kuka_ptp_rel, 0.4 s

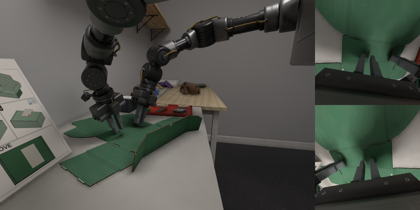R joints 85 6 -117 63 -42 15 -18, 624 -25 827, 6 37 -93, -14 -92 -37, 16. L joints 83 8 -115 49 -51 28 -49, 641 86 828, -5 -37 -93, -15 -92 37, 16. Torso joints 755. Base. Camera 226 538 1052, 47 -85 -22, -87 -49 1

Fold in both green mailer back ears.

R: PTP_REL {A1 8.48, A2 1.69, A3 -0.55, A4 10.61, A5 -7.68, A6 -1.22, A7 6.51}
R: GRIP(45.4)
L: PTP_REL {A1 7.63, A2 4.47, A3 1.82, A4 13.57, A5 -7.24, A6 -6.92, A7 5.07}
L: GRIP(44.9)
SET_torso({t1 1.5})
